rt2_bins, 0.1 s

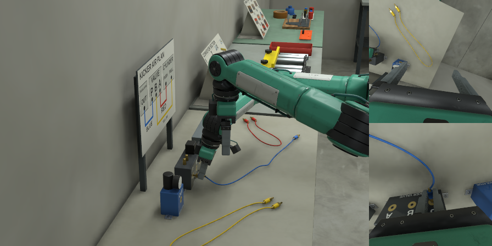R 694 -116 52, 23 -4 -97, 17 98 1, 13. L 617 225 344, 0 0 -100, 0 100 0, 110. Base. Camera 632 1483 936, 7 -92 -39, -100 -7 -2

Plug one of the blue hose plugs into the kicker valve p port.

0 129 128 128 128 128 128 255 128 128 128 128 128 128 0 128 128 128
